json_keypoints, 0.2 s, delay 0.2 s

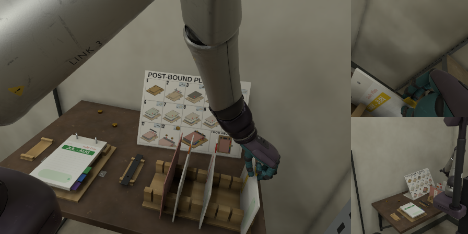R 406 -472 155, 0 -3 -100, -8 -100 3, 4, tips 15 37 124, 24 56 125, 6 55 126, -10 40 66, -21 39 59. Base. Camera -56 -287 592, 84 9 -53, 15 -99 7
{"arm": {"points": [406.4, -468.7, 274.7, 407.0, -459.9, 154.4, 405.1, -484.1, 155.1], "thumb": [14.7, 36.7, 124.3], "index": [23.8, 56.4, 125.2], "middle": [6.1, 55.5, 125.6], "ring": [-10.1, 40.3, 65.8], "little": [-21.3, 39.4, 59.4]}, "base": [0.0, 0.0, 0.000]}

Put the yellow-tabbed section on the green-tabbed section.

{"arm": {"points": [406.4, -468.9, 275.0, 406.9, -462.3, 154.7, 405.3, -482.2, 155.3], "thumb": [16.2, 47.0, 121.3], "index": [22.5, 50.6, 124.1], "middle": [5.8, 49.0, 123.3], "ring": [-10.2, 40.4, 65.5], "little": [-21.1, 39.4, 58.5]}, "base": [0.0, -0.2, 0.000]}
